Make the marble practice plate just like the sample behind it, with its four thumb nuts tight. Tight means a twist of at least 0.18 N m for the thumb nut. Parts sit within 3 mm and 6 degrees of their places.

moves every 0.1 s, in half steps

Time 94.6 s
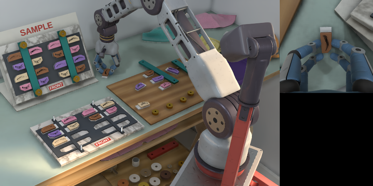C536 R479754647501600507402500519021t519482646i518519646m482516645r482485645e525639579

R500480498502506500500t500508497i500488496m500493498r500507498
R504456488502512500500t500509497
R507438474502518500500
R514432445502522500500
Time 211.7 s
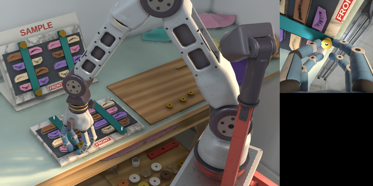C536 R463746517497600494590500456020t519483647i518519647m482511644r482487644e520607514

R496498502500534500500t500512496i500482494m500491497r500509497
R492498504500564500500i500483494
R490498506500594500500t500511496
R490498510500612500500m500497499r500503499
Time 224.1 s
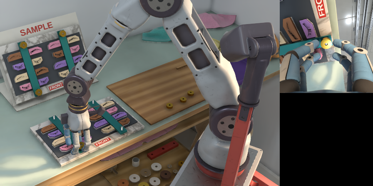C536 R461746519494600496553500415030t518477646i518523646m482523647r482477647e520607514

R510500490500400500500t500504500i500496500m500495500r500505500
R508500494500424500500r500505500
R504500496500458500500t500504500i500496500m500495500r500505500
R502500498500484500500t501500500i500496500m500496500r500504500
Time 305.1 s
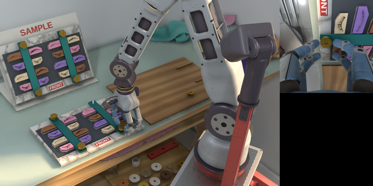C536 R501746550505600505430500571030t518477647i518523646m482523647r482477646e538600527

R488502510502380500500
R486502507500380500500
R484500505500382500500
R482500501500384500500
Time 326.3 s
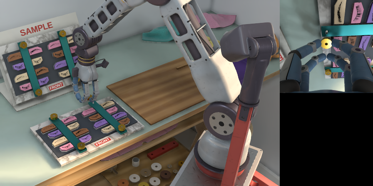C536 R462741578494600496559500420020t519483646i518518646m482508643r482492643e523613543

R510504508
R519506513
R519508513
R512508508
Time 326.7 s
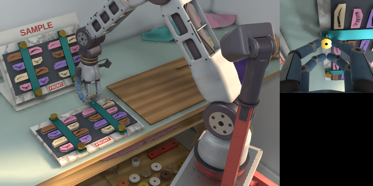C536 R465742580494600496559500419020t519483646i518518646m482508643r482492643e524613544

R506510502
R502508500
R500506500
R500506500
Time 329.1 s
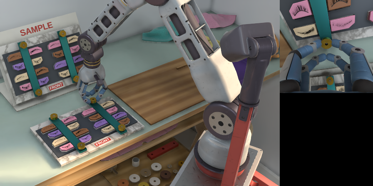C536 R467746587497600506411500454019t519483646i518518646m482506642r482493642e522614546

R518502501500622500500
R518502497502622500500
R518502495502624500500
R516502491500626500500
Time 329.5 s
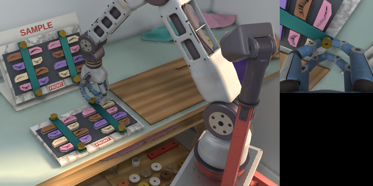C536 R472746586503600507411500546019t519483646i518518646m482506642r482493642e522614546

R514502487500628500500
R511500486500628500500
R507502484500628500500
R503502482500628500500
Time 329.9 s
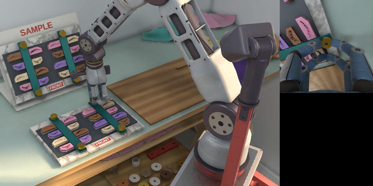C536 R474746584507600502469500595019t519483646i518518646m482506642r482493642e522614546

R499502482500628500500
R495500482500628500500
R491500484500628500500
R487500486498628500500
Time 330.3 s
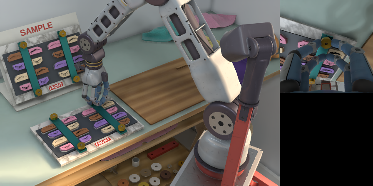C536 R473746580506600497554500584019t519483646i518518646m482506642r482493642e522614545

R483500487498628500500
R482500491500628500500
R482500497500628500500
R484502501500616500500t500505498i500493497m500499499r500502499
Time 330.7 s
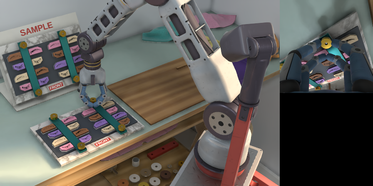C536 R469746578500600493600500500019t519483646i518518646m482506642r482493642e522614546

R486502503500598500500t500499500i500499500m500499500r500501500
R492502502500554500500i500501500m500501500r500499500
R500502500500496500500
R508500500500440500500t500499500i500501500m500501500r500498500
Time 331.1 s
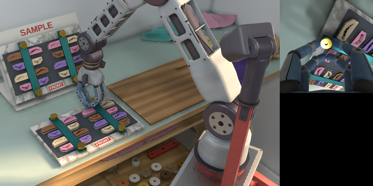C536 R467746578497600494592500462022t519481647i518519646m482507643r482492643e522615546

R512498498500404500500i500501500m500502500
R516496501500388500500t500495500i500505500m500506501r500495501
R516496503500382500500i500505500m500511502r500490502
R516498507500380500500t500498500m500511503r500489503
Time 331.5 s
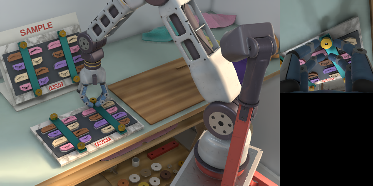C536 R471746579502600494594500533030t519477647i518523647m482513644r482487643e522614546

R514500509500380500500i500501500m500509503r500491503
R513502514500380500500i500498500
R511502516500380500500m500503501r500497501
R507502516500380500500
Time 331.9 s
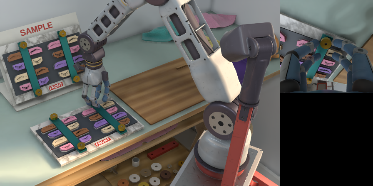C536 R473746581506600497548500588031t519477647i518524647m482521646r482479646e522614546

R503500516500380500500
R499498516500382500500m500501500r500499500
R495498516500382500500
R493498514500380500500
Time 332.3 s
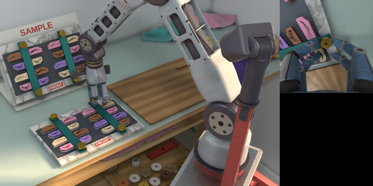C536 R473746585506600503458500591030t519477647i518523647m482523647r482477646e523614546

R490498512500380500500
R488498510502380500500
R486500509502380500500
R484500505500380500500
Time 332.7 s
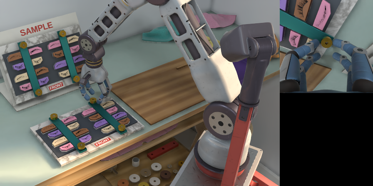C536 R471745587502600507404500529030t519477647i518523647m482523647r482477646e523614545

R484500501500382498500
R484500497500382500500
R484500493500380500500
R488500490500380500500
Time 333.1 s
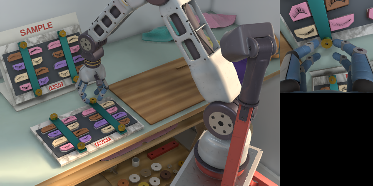C536 R468746587497600506409500459030t519477647i518523647m482523647r482477646e523614545

R489502486500380500500
R491502484500380500500
R493500484500380500500
R497498484500380500500
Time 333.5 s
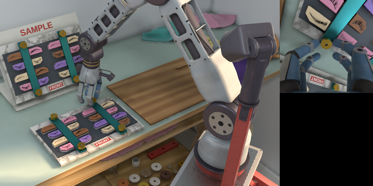C536 R465746583493600502480500402030t519477647i518523647m482523647r482477646e523614545

R501498482500380500500
R503500484500392500500t500504500i500497500m500497500r500503500
R504500488500412500500t500505500i500495500m500495500r500505500
R504500494500442500500t500505500i500495500
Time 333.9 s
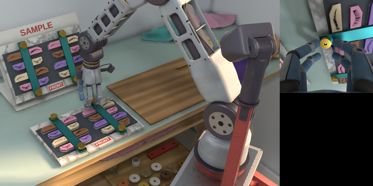C536 R466745580494600497545500411026t519479647i518521647m482522647r482478646e523614545

R502500496500472500500t499500500i500495500m500495500r500505500
Rt500503499i500497499m500498499r500502499
Rt500507497i500492497m500493497r500507497
R500500500500500500500t500512496i500487495m500489495r500511495
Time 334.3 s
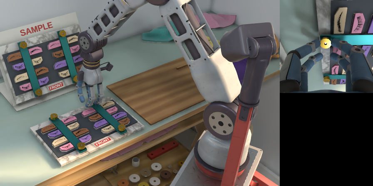C536 R466745580494600496561500421022t519480647i518518647m482516646r482484646e523614545

R500500500500504500500t500512496i500486495m500489496r500511496
R498500504500524500500t500512496i500486495
R496500506500552500500
R494500512500584500500t500510497i500488496m500499500r500501500
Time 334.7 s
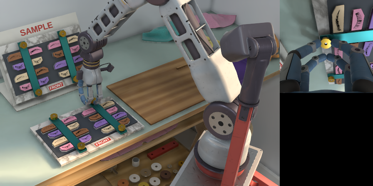C536 R466746580494600497547500412019t519482646i518517646m482507642r482493642e523614545

R495500516500606500500t500506498i500493498m500504502r500496502
R497500518500618500500t500505498i500494498m500505502r500495502
R501500518500620500500t500506498i500492497m500503501r500497501
R505500518500620500500i500489497m500499500r500501500
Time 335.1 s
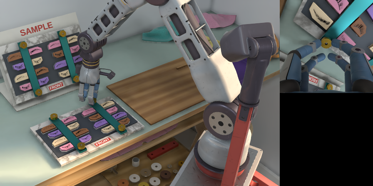C536 R465746584493600502472500404020t519482646i518519647m482511644r482489644e522614546

R509500516500620500500t500508498i500488496m500497499r500503499
R511500514500620500500t500509497i500486495m500496498r500504498
R514500511500620500500i500484494m500495498r500505498
R516500507500620500500t500510496
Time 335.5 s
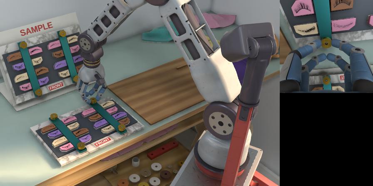C536 R467746587497600506410500456019t519483647i518518646m482507643r482493642e522614546

R516500503502620500500
R516500499502620500500
R516500495500620500500
R516500493500620500500
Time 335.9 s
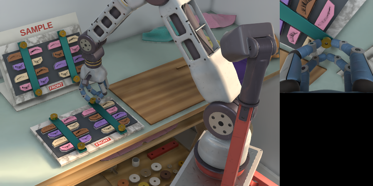C536 R471746587503600507407500537019t519483647i518518646m482507643r482493643e522614545

R514500491500620500500
R512500488500620500500
R507498486500620500500
R505500486500620500500
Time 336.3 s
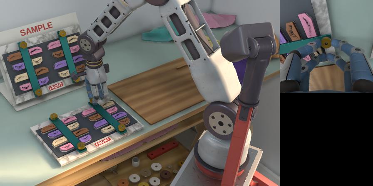C536 R473746585506600503455500590019t519483647i518518646m482507643r482493643e522614545

R501500484500620500500
R499500484500620500500
R495500484500620500500
R493500486500620500500
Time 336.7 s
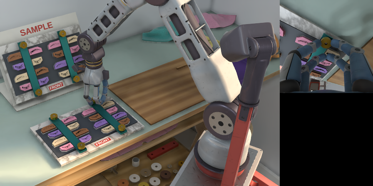C536 R473746581507600497536500593019t518482647i518517646m482507643r482493643e522614546

R492498488500620500500
R488500488500620500500
R484500493500620500500
R484500497500618500500
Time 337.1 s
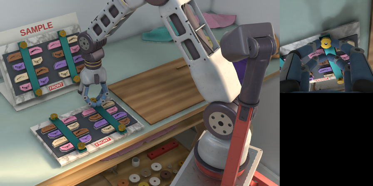C536 R470746578502600493597500526019t518482647i518517646m482507643r482493643e522614546

R484500501500616500500t500508497i499489496m500498499r500502499
R486500503500598500500t500503499i500496499m500499500r500501500
R490500502500572500500t500499500i500501500m500501500r500499500
R498500502500518500500
